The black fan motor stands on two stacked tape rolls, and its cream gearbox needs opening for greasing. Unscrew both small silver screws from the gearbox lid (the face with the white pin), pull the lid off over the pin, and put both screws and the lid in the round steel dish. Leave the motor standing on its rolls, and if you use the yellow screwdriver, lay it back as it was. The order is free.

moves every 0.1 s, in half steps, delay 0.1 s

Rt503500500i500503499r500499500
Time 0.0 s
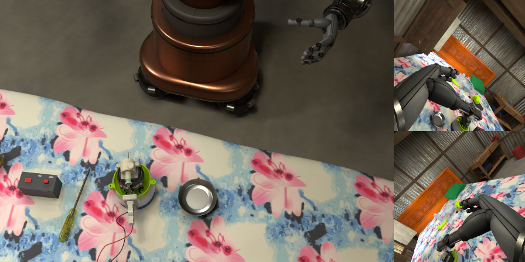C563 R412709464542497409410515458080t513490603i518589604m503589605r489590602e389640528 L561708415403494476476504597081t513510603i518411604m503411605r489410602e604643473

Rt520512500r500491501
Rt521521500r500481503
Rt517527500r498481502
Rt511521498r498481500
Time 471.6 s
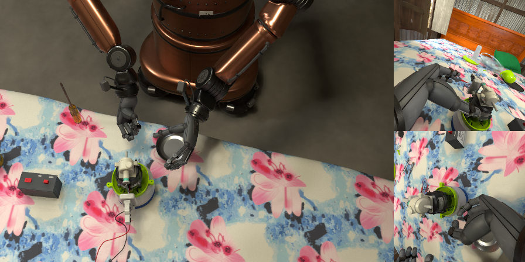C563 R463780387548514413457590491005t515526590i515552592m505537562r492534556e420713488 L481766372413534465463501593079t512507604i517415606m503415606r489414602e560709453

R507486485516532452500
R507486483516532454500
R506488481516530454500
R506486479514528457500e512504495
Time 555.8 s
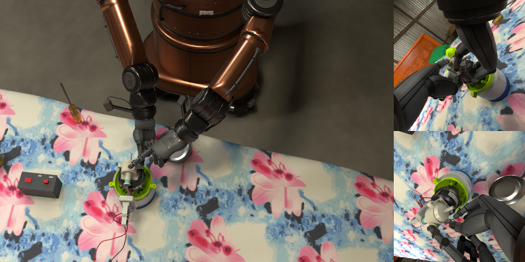C563 R468777369505517402503598517000t512530604i513549605m506537562r491534555e449709475 L478778369480596483580526553005t519440589i523379581m504466554r492468549e544726454

Li501506506
R500500498
Rt502502500 Li500505504
Li499505504
R498500502t502501500 Li498505505
R499500506500500498500 Li497505506
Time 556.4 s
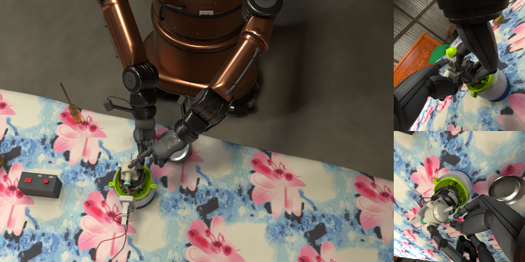C563 R468777369505517402503598517000t511531604i513549605m506537562r491534555e449709475 L478778369480596483580526554005t519440589i523379580m504466554r492468549e544726454

R497500510499500492500t503500500 Li497506507
R497498510499500486500
R497498512498500482500t500498500 Li499506507
R497498512496500478500t499498500 Li500506507
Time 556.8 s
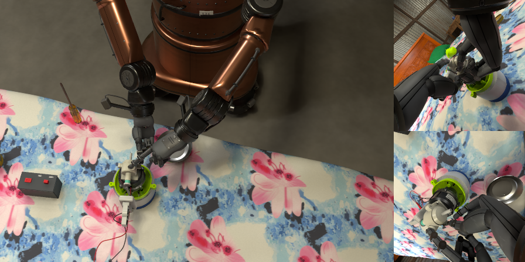C563 R467777371505517402508598517000t514532604i513549605m506537562r491534555e446707476 L478778369480596483580526553005t519440589i521379580m504466554r492468549e544726454

R497500508496500482500 Li501506507
R498498504t499499500 Li502507508
Li502508508
hold
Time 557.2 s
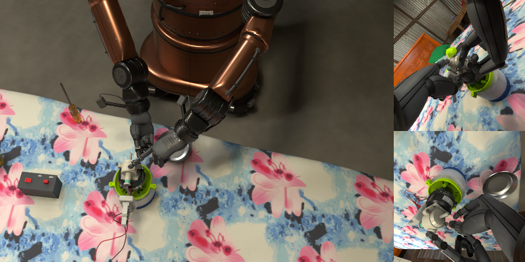C563 R467776373507514401520597515000t513530604i513549605m506537562r491534555e441706477 L478778369480596483580526554005t519440589i523379581m504466554r492468549e544726454

Li500504504
Rt500497501i500504501
Rt500488502i499515502 Li498504503
Rt500474502i499528501
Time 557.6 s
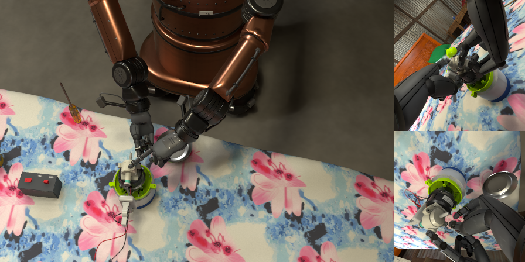C563 R467776373507514401520597515001t513529604i513550606m506537562r491534555e441705477 L478778369480596483580526554005t519440589i523379580m504466554r492468549e544726454

Rt500466499i500534498 Li497505505
Rt500470497i500526496 Li497506507
R500500500 Li498506508
Rt500492498 Li499505506
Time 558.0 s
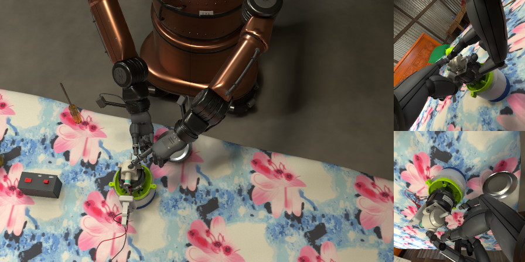C563 R467776373507514401520597515050t513497605i513585605m506537562r491534555e441705477 L478778369480597483580526554005t519440589i522379580m504466554r492468549e544726454

Li500506507
Rt500501500i500499500 Li501508508
Rt500508500i500492496 Li502509509
Rt500511496i500489491
Rt500514490i500490489 Li501509509
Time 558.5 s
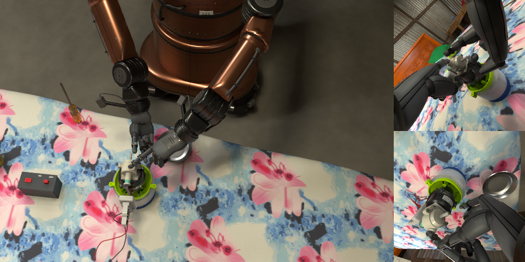C563 R467776373507514401520597515054t513492604i513582606m506537562r491534555e441706477 L478778369480596483580526554005t519440589i523379581m504466554r492468549e544726454

Rt500513487i500491488
Rt501512490i501490493 Li500509508
Rt501511495i501490497 Li499508507
Rt501510498i502489499 Li498507507
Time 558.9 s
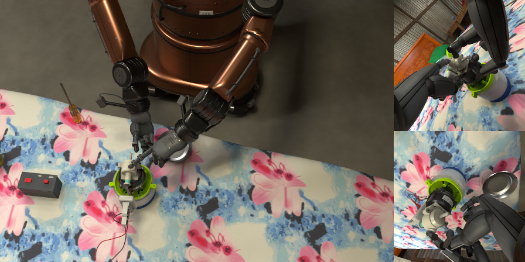C563 R467776373507514401520597515030t513509592i513567592m506537562r491534555e441706477 L478778369479596483580527554005t519440589i523380582m504466554r492468549e544726454

Rt501512499i501488500
Ri501495500 Li498506506
Ri500495500
Rt500504500
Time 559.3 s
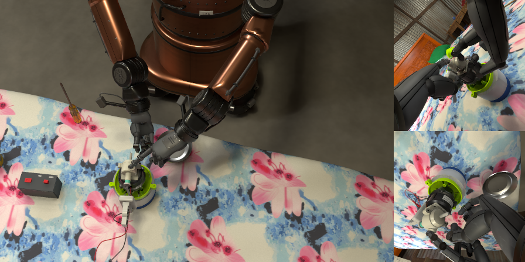C563 R467776373507514401520597515011t514522590i515555592m506537562r491534555e441706477 L478778369480596483580526554005t519440589i522380581m504466554r492468549e544726454

Rt500498500i501496499 Li499506507
Rt499495500i500499500 Li500506507
Rt500501500i500499500
Rt501509496i501492496m500500499r500500499 Li501507508
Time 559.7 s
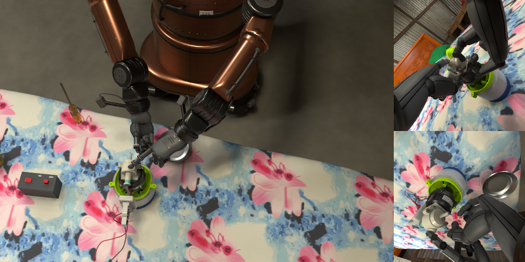C563 R467776373507514401520597515008t514523590i515552591m506537562r491534555e441706477 L478778369480596483580526554005t519440589i522379581m504466554r492468549e544726454

Rt501504500i500500501m499500500r500500501 Li501508508
Rt500502499i500497499r500499500 Li501506506
Rt500498502i499504502m500500501 Li501502502
Li500501501
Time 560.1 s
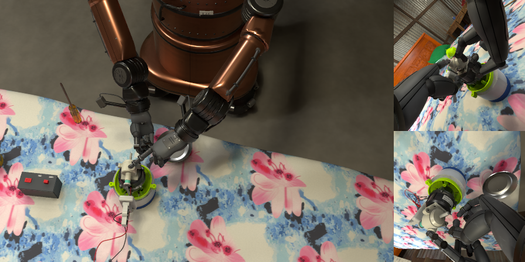C563 R467776373507514401520597515002t515528589i515549591m505537562r491534555e441706477 L478778369480596483580527554005t519440589i523379582m504466554r492468549e544726454

Li499502501
hold
Ri500501500 Li498504504
Li498506507
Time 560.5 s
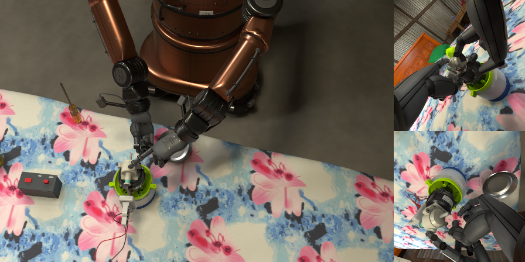C563 R467776373507514401520597515004t515527591i515551591m506537563r491533555e441706477 L478778369480597483580526554006t519440589i523378579m504466554r492468549e544726454

Li498507508
R500500496 Li499505507
R501498490
R503498486 Li501505506
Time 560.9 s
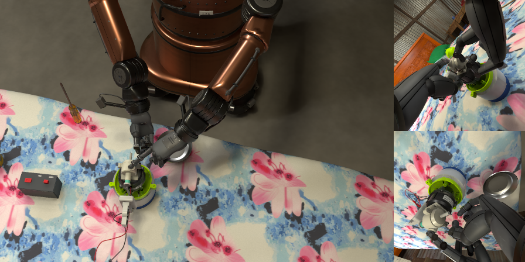C563 R467776372507514401520597515005t515526591i515552591m506537563r491533555e441706477 L478778369480597483580526554006t519440589i522378580m504466554r492468549e544726454

R503498486 Li501508508
R501498488500498498500 Li502509509
R499498490
R499500490500500500500 Li501509508
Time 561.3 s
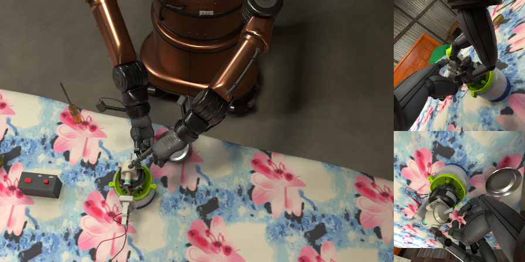C563 R468775369508514401520597515005t515526591i515552591m506537563r491533555e442710477 L478778369480596483580526554005t519440589i523379581m504466554r492468549e544726454

R499500490
Li499508507
R498500498
Li498507507
